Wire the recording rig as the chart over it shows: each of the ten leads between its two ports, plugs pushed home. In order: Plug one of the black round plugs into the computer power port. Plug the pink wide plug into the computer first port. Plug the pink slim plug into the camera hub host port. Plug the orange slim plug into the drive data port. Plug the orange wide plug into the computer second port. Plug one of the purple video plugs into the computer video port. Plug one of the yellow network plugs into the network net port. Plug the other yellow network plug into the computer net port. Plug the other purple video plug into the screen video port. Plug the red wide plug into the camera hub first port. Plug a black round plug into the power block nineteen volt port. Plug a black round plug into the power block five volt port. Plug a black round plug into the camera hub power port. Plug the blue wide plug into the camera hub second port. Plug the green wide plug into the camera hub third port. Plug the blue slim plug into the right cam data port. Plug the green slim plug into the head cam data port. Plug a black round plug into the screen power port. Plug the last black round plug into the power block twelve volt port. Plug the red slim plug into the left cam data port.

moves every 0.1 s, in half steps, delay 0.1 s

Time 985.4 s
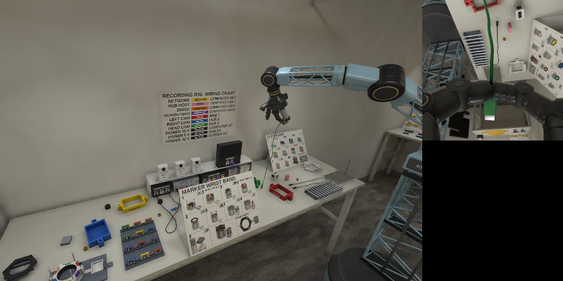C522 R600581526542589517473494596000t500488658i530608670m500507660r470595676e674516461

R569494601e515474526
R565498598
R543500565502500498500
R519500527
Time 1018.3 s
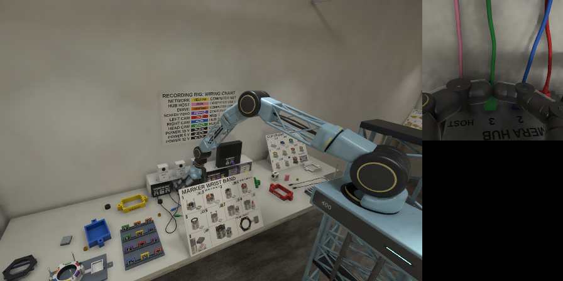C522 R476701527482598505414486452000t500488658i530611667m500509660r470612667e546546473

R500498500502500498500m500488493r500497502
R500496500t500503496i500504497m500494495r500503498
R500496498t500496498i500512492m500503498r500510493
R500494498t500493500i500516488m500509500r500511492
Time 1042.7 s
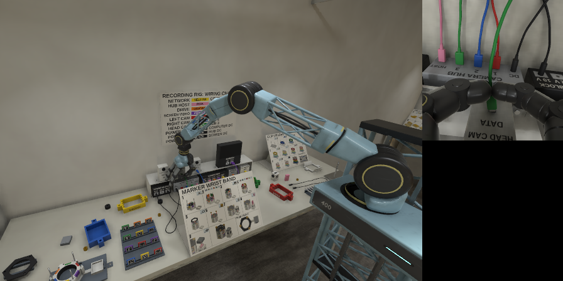C522 R461676520498599511414504448000t500486658i530600674m500508661r470600674e532535453

R499498504t500506497i500497502m500491495r500496502
Rt500506496i500497502m500490494
Rt500507496r500498501
Ri500498501m500489494
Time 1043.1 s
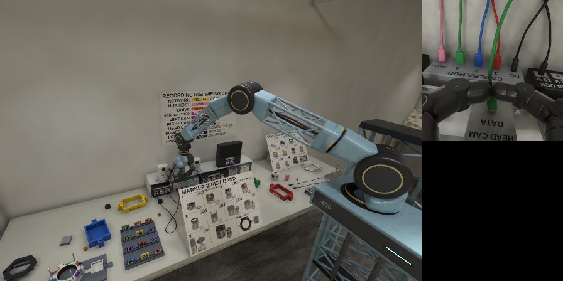C522 R461676520498599511414504448000t500487658i530597676m500508661r470596676e532536453

hold
hold
R495500503500498502500t500510494i500502499m500484490r500502499
R491500504497498505500t500513492i500501499m500479486
R489498506494496507500t500514491r500501500
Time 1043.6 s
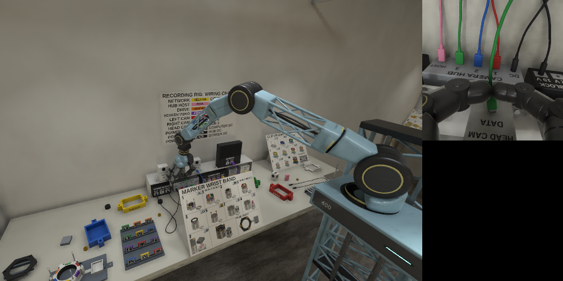C522 R461676520497599511415503448000t500487658i530595676m500508661r470595676e532536453

R489498506494496509500i500499500m500479485r500499500
R491496506496496509500m500479485r500498501
R492496509t500514491
R492496509
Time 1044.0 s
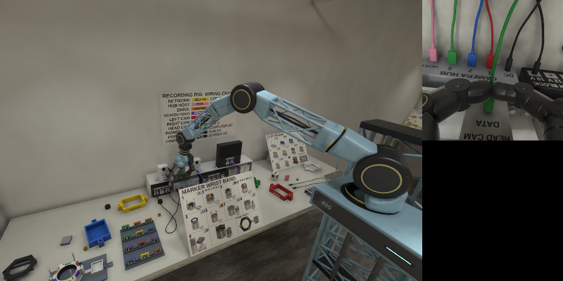C522 R460676520492599507416497446000t500487659i530595676m500507661r470595676e535536457

R492496509
R492494510
hold
hold
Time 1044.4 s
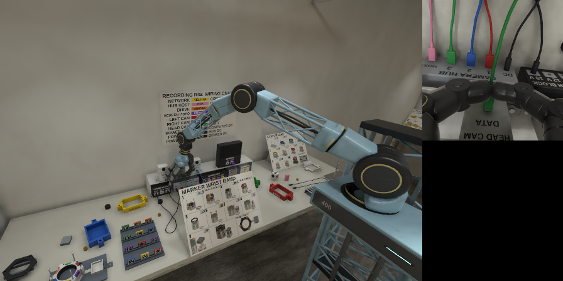C522 R459676520491599506416496446000t500487659i530595676m500507661r470595676e535536458

R492496507
R492496509
hold
hold
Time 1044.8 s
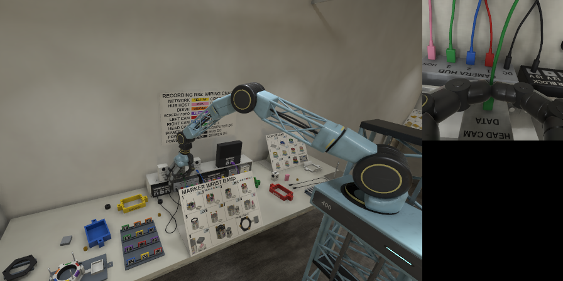C522 R459676521491599506416496446000t500487659i530595676m500507661r470595676e535536458

hold
R495496505
R498496502m500479486
R498496498t500510493i500507497m500486490r500508496
R501496496t500501497i500517491m500499496r500517491
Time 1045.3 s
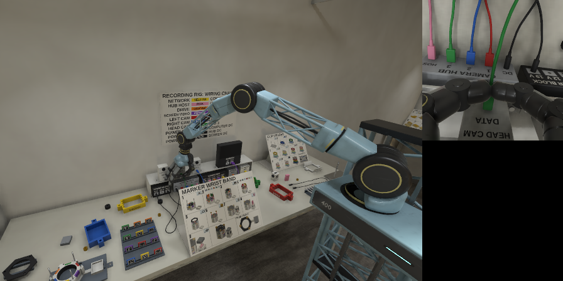C522 R459676521491599506416496446000t500487659i530595676m500507661r470595676e535536458

R501496494t500494499i500522487m500509499r500522487
Rt500493500m500511500r500519487
R501492494t500493500i500514489m500510501r500513490
R503484495t500497500m500504501r500508493
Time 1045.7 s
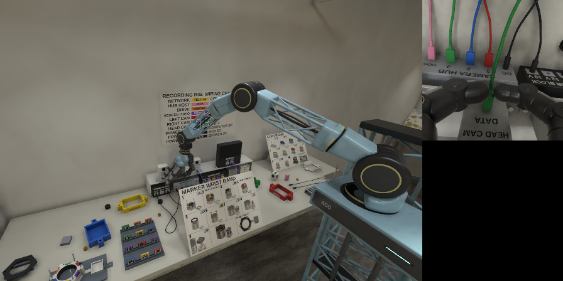C522 R459675520491599506416496445007t500483658i530616664m500514659r470617664e536535457

R504468491
R511454488500498500500
R536442477500486500500
R562434466500474502500
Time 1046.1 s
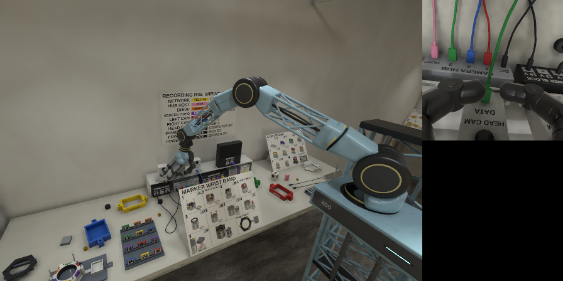C522 R460669518491599507417496445015t500480658i530624657m500518660r470624657e537529456

R577424455500468502500
R580422450500466502500
R578424449498464502500
R580428452498466502500
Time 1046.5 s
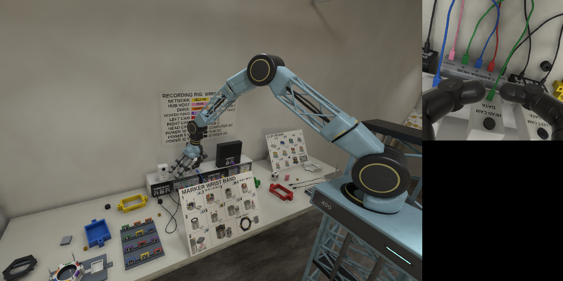C522 R475654509487599505431495428015t500480658i530624657m500518660r470625657e551506454

R583428454498466502500
R584428450496464501500
R585432449496464501500
R589442449496462501500
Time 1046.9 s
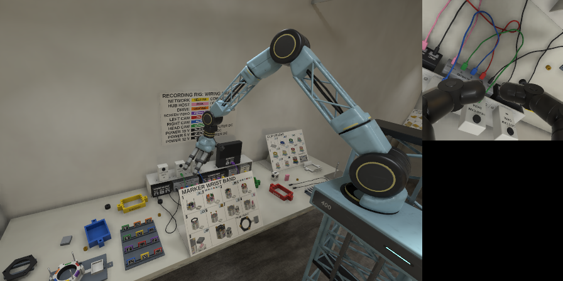C522 R490641500485599502449494414014t500480658i530624657m500518660r470625657e570487452

R592460444496460501500
R596476441496458501500
R602490442496458501500
R600496446496458501500
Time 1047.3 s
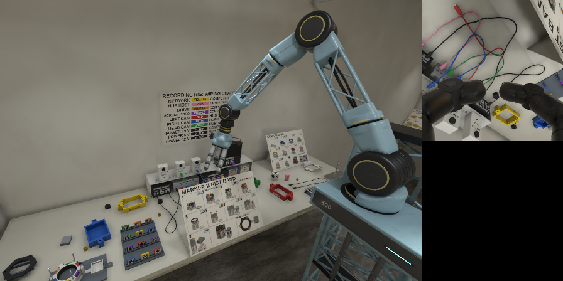C522 R512629487483598496480492402014t500480658i530624657m500518660r470625657e589475450

R565498463496472501500
R523500487
R500502498497498497500
hold
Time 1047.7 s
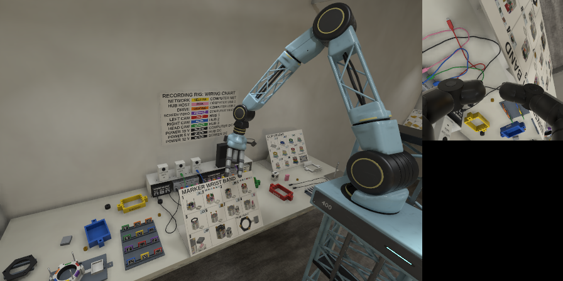C522 R526628479483598491500491400014t500480658i530624657m500518660r470625657e601471449

R502500500
hold
hold
hold
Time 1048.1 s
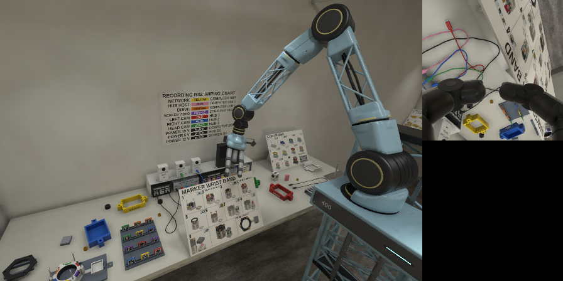C522 R526629479484598490500490401014t500480658i530624657m500518660r470625657e600471450

R500500500
hold
hold
B499500500
B494500500
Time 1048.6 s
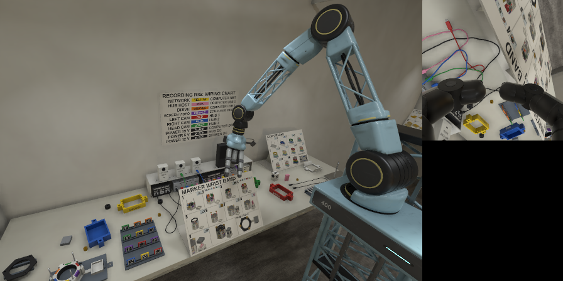C522 R526629479485598490500490401014t500480658i530624657m500518660r470625657e600471450

B487500500
B479500500
B471500500
B464500500
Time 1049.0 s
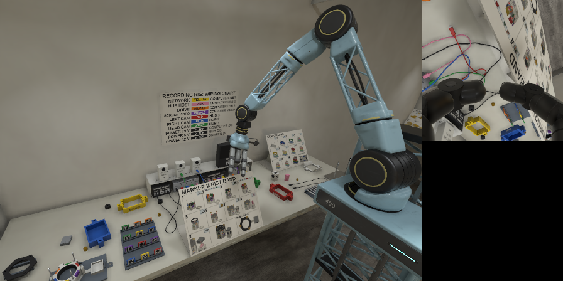C522 R530629481485598490500490401014t500480658i530624657m500518660r470625657e605471452

B457500500
B451500500
B446500500
B441500501
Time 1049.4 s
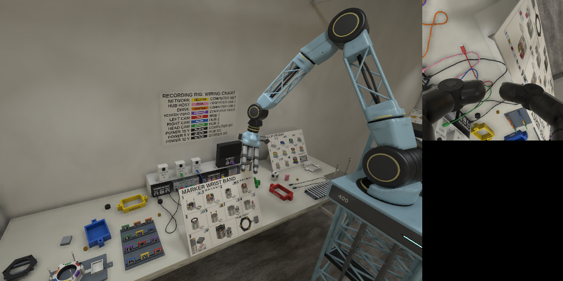C522 R546629489485598490500490401014t500480658i530624657m500518660r470625657e621471459

R500500500 B436500501
B432500501
B430500501
B428500502
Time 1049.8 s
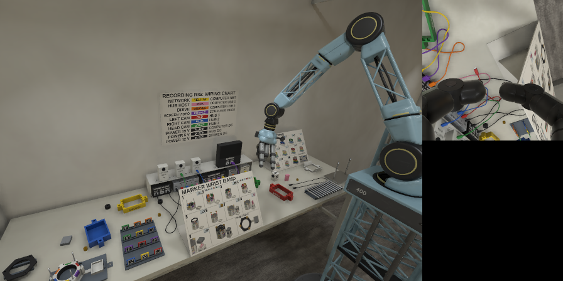C522 R574629502485598490501490401014t500480658i530624657m500518660r470625657e645471471

B427500502
B427500502
B428500501
B429500501
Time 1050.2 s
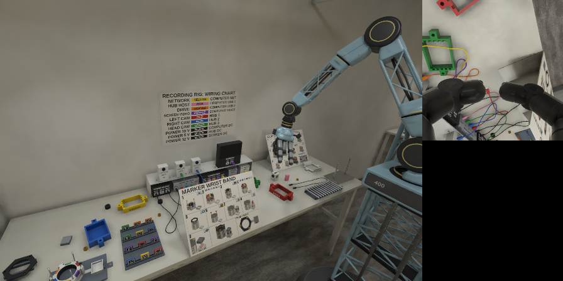C522 R602629515485598490501490401014t500480658i530624657m500518660r470625657e672471484

B432500501
B435500501
B439500501
B443500501
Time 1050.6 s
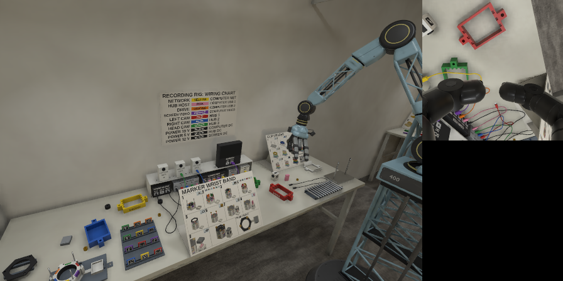C522 R627629527485598490501490401014t500480658i530624657m500518660r470625657e699471497

B449500501
B455500501
B461500501
B468500501
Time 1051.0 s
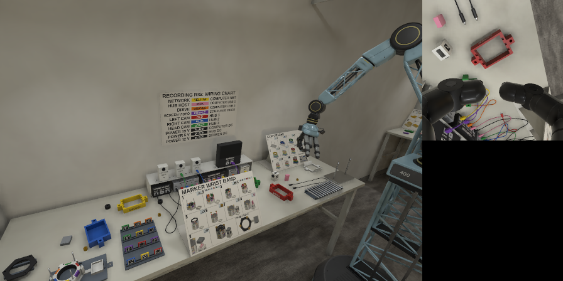C522 R646629536484598490502490401014t500480658i530624657m500518660r470625657e719471507

B476500501
B484500500
B491500500
hold
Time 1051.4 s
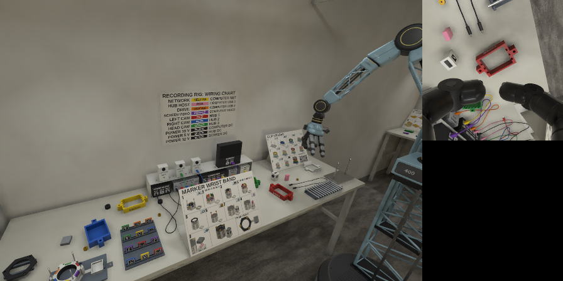C522 R654629540484598489502490401014t500480658i530624657m500518660r470625657e729471512

hold
hold
R503554503
R507608506500502500500
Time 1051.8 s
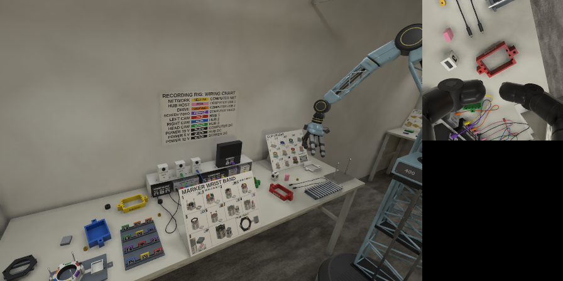C522 R654630541485598490502490401014t500480658i530624657m500518660r470625657e729471512

R502636509
R502632511
R503628507
R501626506502502500500
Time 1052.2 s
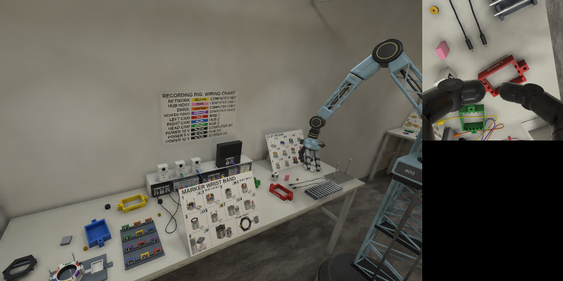C522 R655654542485598489501489401014t500480658i530625657m500518660r470625657e719486527

R500626508
R502616509502502500500
R505572505
R502526502
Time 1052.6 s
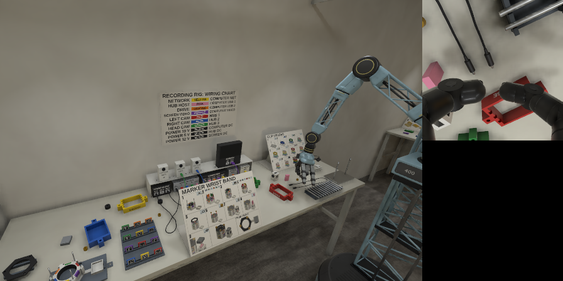C522 R656683544485598489500489401014t500480658i530625657m500518660r470625657e708506539

R500500498
R500498498
hold
hold
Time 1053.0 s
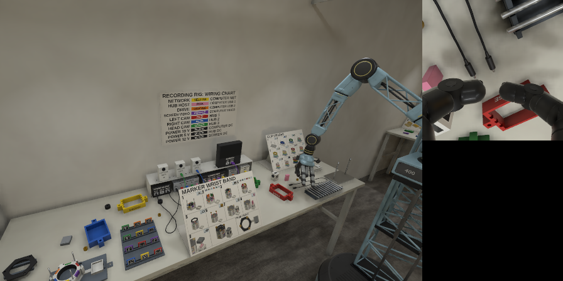C522 R655684544485598490500490401014t500480658i530625657m500518660r470625657e707508540

hold
R502498500
hold
R502500500
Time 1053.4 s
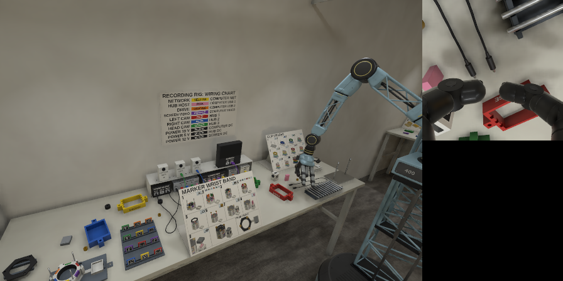C522 R656684544485598490500490401014t500480658i530625657m500518660r470625657e707508540

hold
hold
R502530500
R503558503500498500500
R503570503498496500500
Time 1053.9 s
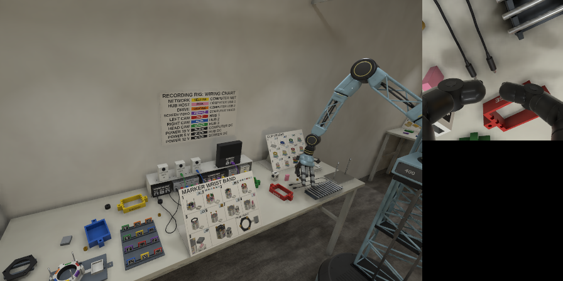C522 R656686544485598490500490401014t500480658i530625657m500518660r470625657e706510540

R503562503
R502550498
R500538498
R500530500
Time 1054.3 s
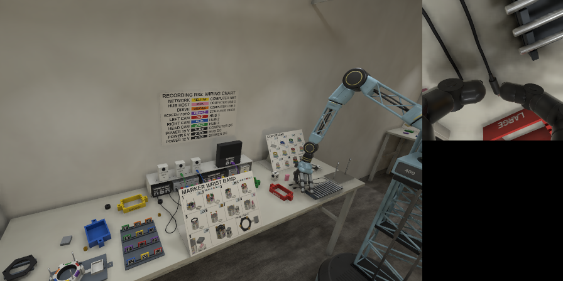C522 R657700545485598489502489401014t500480658i530625657m500518660r470625657e703522546

R500522500
R500516498
R500512498
R500508500
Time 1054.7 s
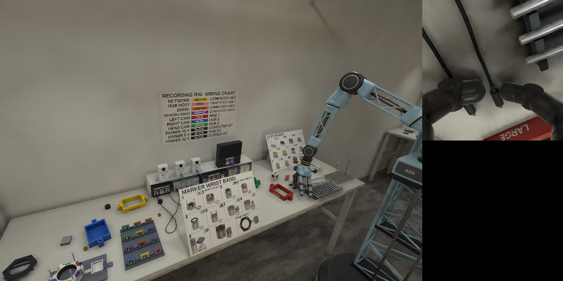C522 R656705545485598489502489401014t500480658i530625657m500518660r470625657e701527547

hold
Rt500500501
Rt500502501m500498500
Rt500505501m500495500
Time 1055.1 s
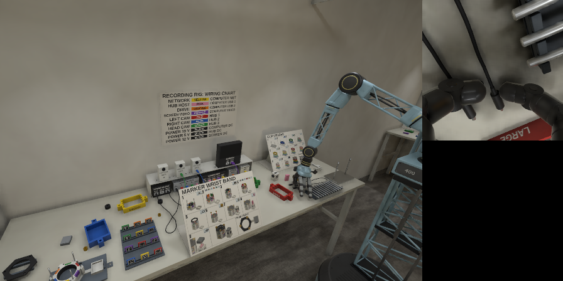C522 R656706545485598489502489401014t500481657i530625657m500518660r470625657e700527547

Rm500495500
Rm500495500
Rt500504500m500495500
Rm500495500
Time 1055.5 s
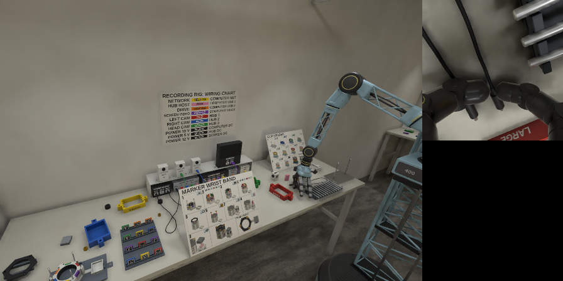C522 R657706545485598489502490401006t500484658i530625657m500513660r470625657e700527547

Rt500504500m500495500
Rt500501500m500499499
Rt500501499i500499501m500496498r500498501
Rt500503498i500493506m500494496r500493506
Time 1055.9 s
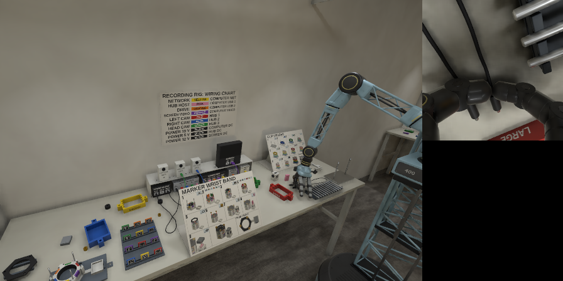C522 R657706545485598489502490401000t500486658i530625657m500509661r470625657e700527547

Rm500494497r500493506
R500500498i500492506r500492506
R500498498i500492506r500492506
R500498498i500492506r500492505
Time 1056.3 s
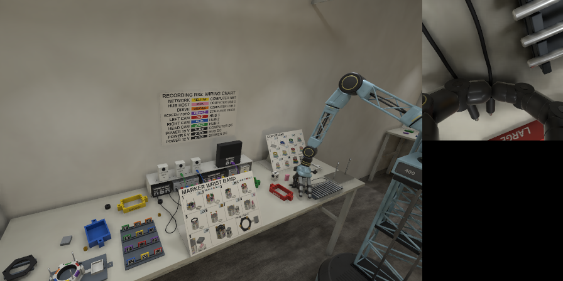C522 R657706545485598489502489401000t500487657i530617663m500508660r470617663e700527547

R500498498i500492505r500492505
R500490500i500492505r500492505
R500482500i500494504r500493504
R500472500i500494503r500494504
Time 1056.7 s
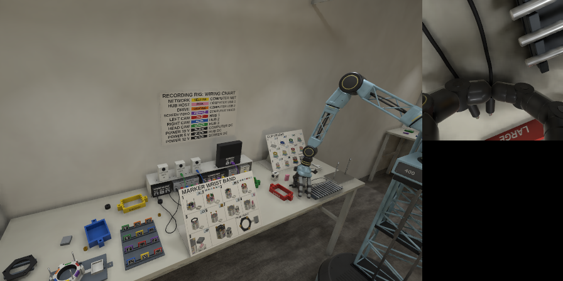C522 R657705544485598489502489401000t500487657i530608669m500508660r470608669e701526547

R500466498i500496502r500495503
R500464500
R500466500i500498501e507470487
R500480500
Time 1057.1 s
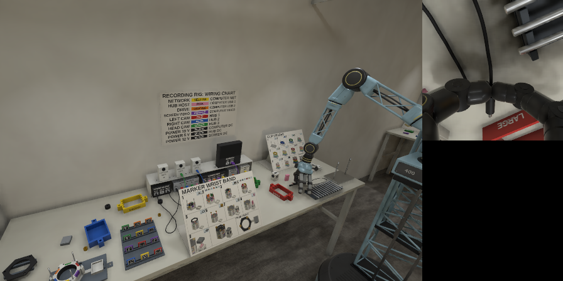C522 R657698545485598489502489401000t500487657i530602673m500508660r470601673e703520545

hold
hold
R500500500
hold
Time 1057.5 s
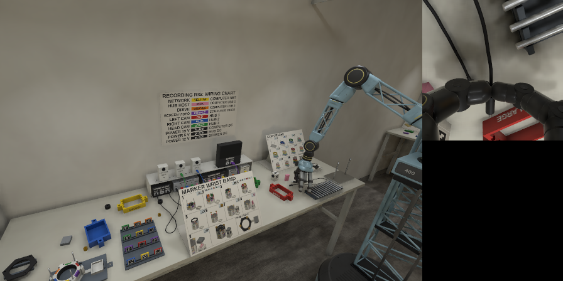C522 R657696545485598489502489401000t500487657i530600674m500507660r470600674e703518544

hold
hold
hold
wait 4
R500458500t500503498m500494497
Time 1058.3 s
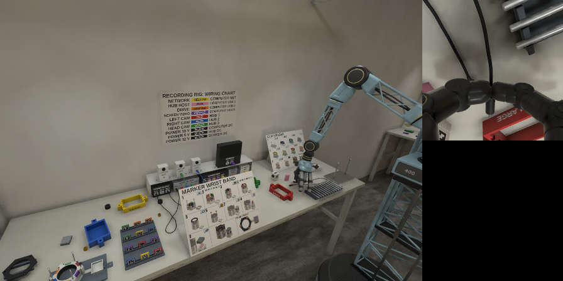C522 R656696545485598489502489401000t500487657i530600674m500508660r470600674e703518544

R500416500502504502500t500506497m500491495
R500390502501510504500i500498501m500489494r500498501
R502388502499514504500t500507496i500496502r500496502
R499384506499520504500i500496502r500496502
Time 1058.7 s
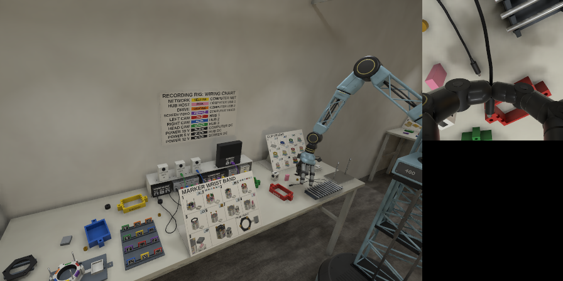C522 R656678545482598491497490401000t500487658i530599674m500507660r470599674e709506539

R499378506501524506500i500497501m500489493r500497501
R497374505501526506500i500498501r500498501e557408436
R496372507501526506500e554412428
R496372509501528506500e556418422
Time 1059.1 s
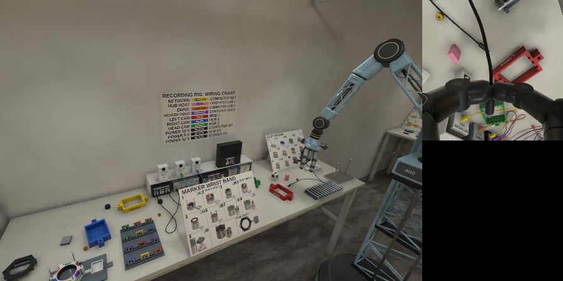C522 R656655546478597495482490402000t500487658i530596676m500507660r470596676e721486527

R499372506500528508500i500499500r500499500e555422416
R501372504500526508500
R501372506501526506500
R498372508501526504500
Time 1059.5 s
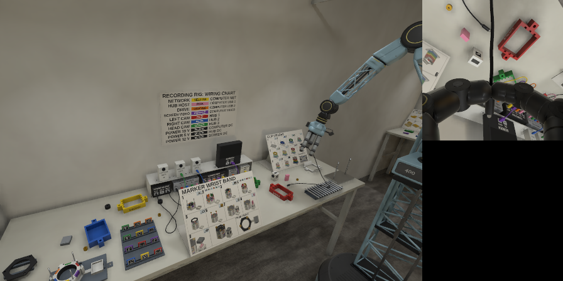C522 R656624548471596502461490409000t500487658i530594676m500507660r470594676e733468509

R496370507503526507500
R494370507503528507500
R492372507503528505500
R493372505503526505500
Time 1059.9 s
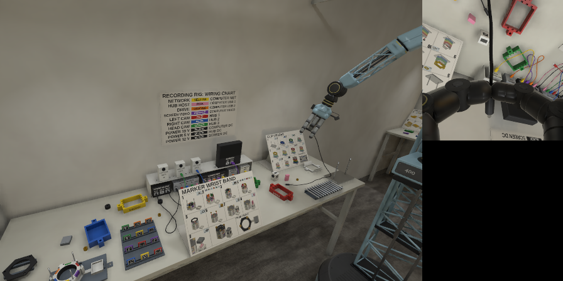C522 R655600549468594509445489417000t500487658i530595676m500507660r470595676e741457487

R495372503505526505500
R497370503505528505500
R495370505505528505500
R495370505505526503500
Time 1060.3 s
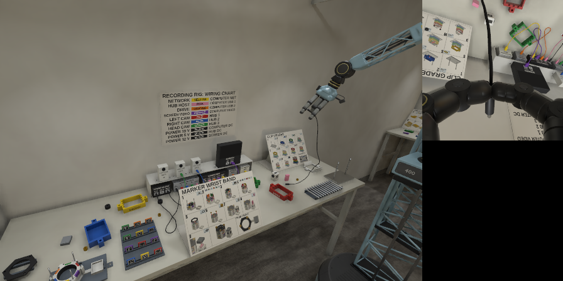C522 R654569550467592520428489431000t500487658i530595676m500507660r470595676e748451466

R495370505505526503500
R494374507505526503500
R486384507503524503500
R465404503503520503500
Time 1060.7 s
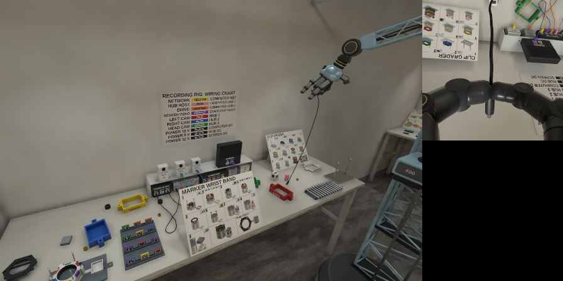C522 R653544551469591529418489444000t500487658i530595676m500507660r470595676e753449453

R442424494504516501500
R414452484
R392476479502504500500
R380492478
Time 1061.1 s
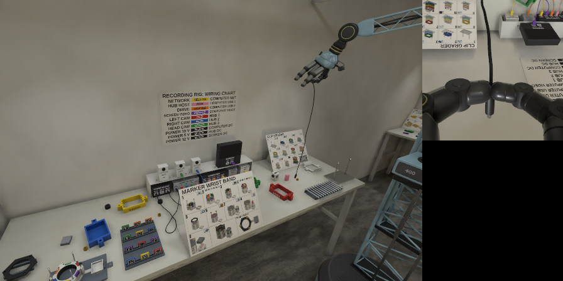C522 R642527550472590534412490454000t500487658i530595676m500507660r470595676e751449455

R376498476e444516570
R377500472
R380502476
R377500474
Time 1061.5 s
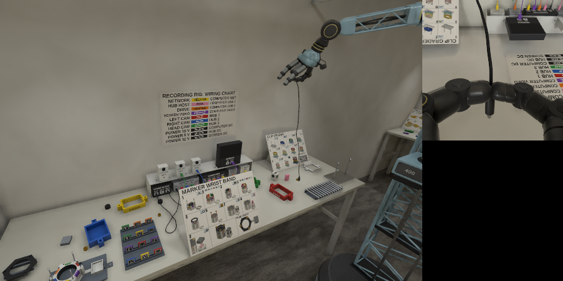C522 R613526544472590534411490455000t500487658i530595676m500507660r470595676e738453470

R373498473
R371500472
R379502474
R424502482e442530522
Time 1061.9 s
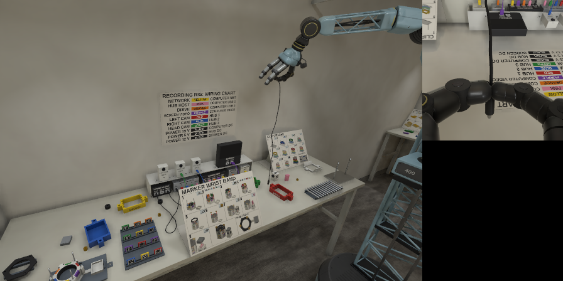C522 R586526538472590534411490455000t500487658i530595676m500507660r470595676e718461481

R475500493
hold
Rt500506497m500490495
Rt500504498i500499501m500494496r500499501
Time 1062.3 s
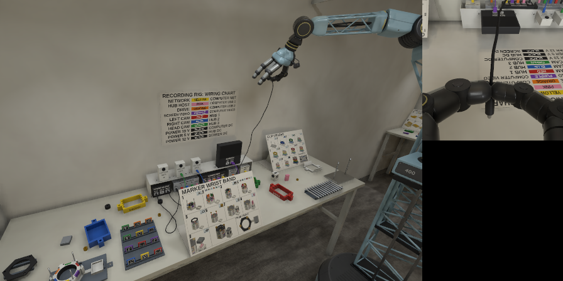C522 R580526537472589535411490455000t500487658i530595676m500507660r470595676e710465484

Ri500501500m500495497r500501500
Ri500502499 B504500500
Rr500502499 B512500500
R497502497i500502499r500502499 B520500500
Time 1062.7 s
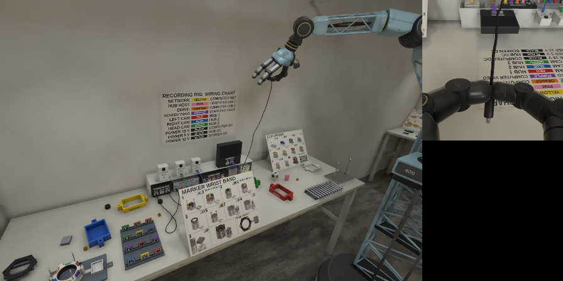C522 R579526536471589535412489454000t500487658i530596676m500507660r470595676e710465483

B527500500
B534500501
B541500501
B547500501
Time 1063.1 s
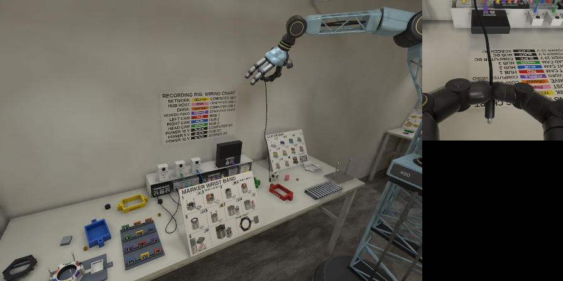C522 R567526530471589535412489454000t500487658i530597675m500507660r470597675e701465478

B553500501
B559500501
B563500501
B566500501
